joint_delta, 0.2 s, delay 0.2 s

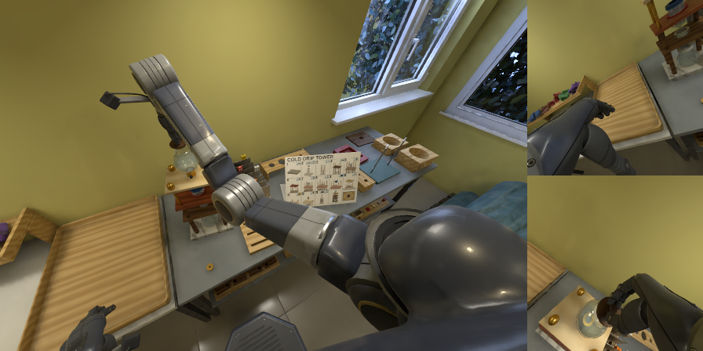R joints -25 78 3 52 -16 -95 15, 661 10 536, -1 0 -100, 100 3 -1, 10, tips 15 34 125, 24 58 126, 6 59 125, -10 42 56, -22 42 51. L joints 69 -40 -16 134 21 -62 -48, 297 295 255, 12 3 -99, -95 -28 -13, 96, tips 15 12 123, 21 -106 124, 4 -106 125, -13 -107 122, -28 -104 102. Torso joints 757. Base. Head -26 46. Camera 106 -35 860, 63 -30 -72, -44 -90 0

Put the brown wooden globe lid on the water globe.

R500493502510502501500490t503512497i498493497m500496498r500500500l501499501 Lt500500500 B500500500
